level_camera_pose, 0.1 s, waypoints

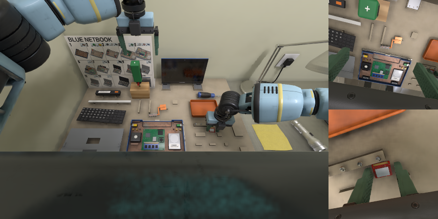R 244 585 299, 0 100 0, 100 0 -8, 38. L -90 274 473, 0 100 0, 100 0 0, 110. Base. Head 0 54. Camera 1417, 0 81 58, 100 0 0
R561646325500600500600500492038 L477568368500600500600500500110 B500500500 E500500

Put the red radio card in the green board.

R561646325501600500600499491000 L477569368 E496500
